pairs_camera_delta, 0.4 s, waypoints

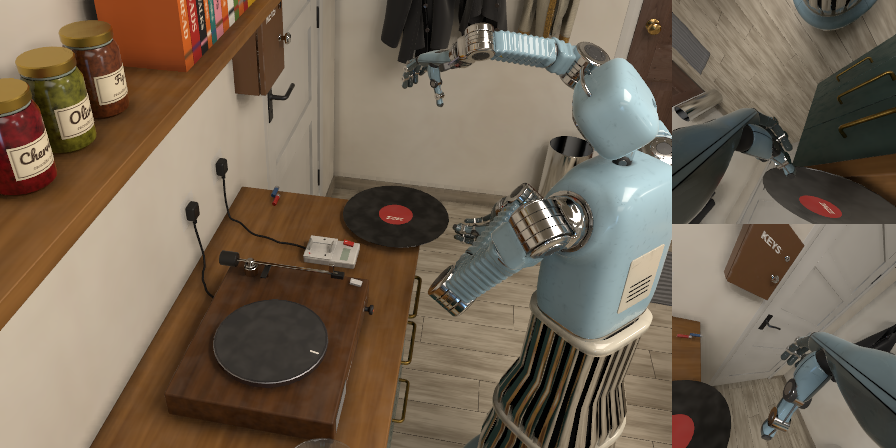R 230 -348 1736, -1 80 59, -55 -50 67, 108, tips 16 23 126, 25 155 127, 7 155 127, -11 156 122, -28 156 103. L 336 19 1795, -94 -4 34, -30 -42 -86, 29, tips 16 -67 126, 24 -111 128, 6 -112 127, -11 -113 122, -28 -116 106. Camera 2003, 1 -80 -59

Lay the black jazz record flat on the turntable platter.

R: position x=+0 y=+0 z=+0 | L: position x=-10 y=+8 z=-7 rotation rx=-11.8 ry=+7.0 rz=+9.8 thumb thumb_x=+0 thumb_y=+0 thumb_z=+0 index index_x=+0 index_y=+1 index_z=-1 middle middle_x=+0 middle_y=+0 middle_z=+0 ring ring_x=+0 ring_y=-1 ring_z=+0 little little_x=+0 little_y=+0 little_z=+0
